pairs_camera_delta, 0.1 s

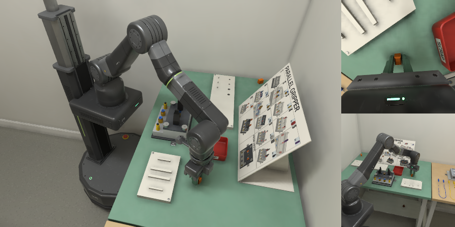R 96 232 861, 1 73 68, 61 -54 57, 23. Base. Camera 774, -1 -73 -68

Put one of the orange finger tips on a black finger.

position x=+0 y=+0 z=+0 grip=-22 | base forward=+0 left=+0 turn_left=+0.0
